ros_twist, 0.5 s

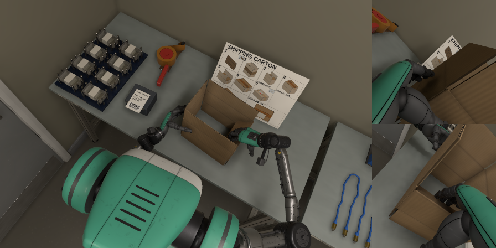R 462 -191 975, 0 1 -100, 16 99 1, 96, tips 15 -12 123, 21 106 124, 4 107 125, -12 107 121, -27 102 103. L 477 71 975, 51 -86 -1, -86 -51 -1, 96, tips 15 12 123, 21 -101 126, 4 -106 125, -12 -107 122, -28 -104 102. Base. Camera -67 -82 2122, 41 12 -91, 44 -90 8

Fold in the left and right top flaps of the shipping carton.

right_twist: {linear: {x: 0.001, y: 0.004, z: -0.003}, angular: {x: 0.00, y: 0.00, z: 0.00}}
right_gripper: {position: 0.096}
right_thumb: {thumb_x: 0.001, thumb_y: 0.015, thumb_z: 0.002}
right_index: {index_x: 0.000, index_y: 0.000, index_z: 0.000}
right_middle: {middle_x: -0.002, middle_y: -0.002, middle_z: 0.001}
right_ring: {ring_x: 0.000, ring_y: -0.020, ring_z: 0.000}
right_little: {little_x: 0.000, little_y: -0.048, little_z: 0.012}
left_twist: {linear: {x: 0.000, y: 0.000, z: 0.000}, angular: {x: 0.00, y: 0.00, z: 0.00}}
left_gripper: {position: 0.096}
left_thumb: {thumb_x: 0.000, thumb_y: 0.000, thumb_z: 0.000}
left_index: {index_x: 0.000, index_y: 0.000, index_z: 0.000}
left_middle: {middle_x: 0.000, middle_y: 0.000, middle_z: 0.000}
left_ring: {ring_x: 0.000, ring_y: 0.000, ring_z: 0.000}
left_little: {little_x: 0.000, little_y: 0.000, little_z: 0.000}
cmd_vel: {linear: {x: 0.000, y: 0.000}, angular: {z: 0.000}}
